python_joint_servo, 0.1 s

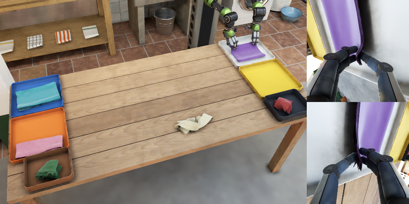R joints -16 6 77 0 -85 -6, 559 -80 40, 58 22 -78, 73 29 62, 2, tips 0 -9 146, 12 10 148, -12 10 148. L joints -13 5 79 0 -85 -6, 554 102 39, 59 -20 -78, -74 25 -62, 0, tips 0 9 146, 12 -8 147, -12 -8 147. Torso joints 765. Base. Camera 2078 -1194 1393, -64 20 -74, 30 95 0
right.servo_j([-0.272, 0.110, 1.340, -0.007, -1.476, -0.097])
right.gripper.move(0.002)
right.move_thumb(0.000, -0.009, 0.146)
right.move_index(0.012, 0.010, 0.148)
right.move_middle(-0.012, 0.010, 0.148)
left.servo_j([-0.227, 0.080, 1.374, 0.001, -1.479, -0.103])
left.gripper.move(0.000)
left.move_thumb(0.000, 0.009, 0.146)
left.move_index(0.012, -0.008, 0.147)
left.move_middle(-0.012, -0.008, 0.147)
torso.move(0.765)
base.move(0.000, 0.000, 0.000)

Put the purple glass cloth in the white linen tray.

right.servo_j([-0.274, 0.110, 1.335, -0.008, -1.480, -0.096])
right.gripper.move(0.000)
right.move_thumb(0.000, 0.001, 0.142)
right.move_index(0.012, 0.001, 0.144)
right.move_middle(-0.012, 0.000, 0.145)
left.servo_j([-0.227, 0.079, 1.368, 0.000, -1.480, -0.102])
left.move_thumb(0.000, -0.001, 0.142)
left.move_index(0.012, 0.000, 0.145)
left.move_middle(-0.012, -0.001, 0.144)
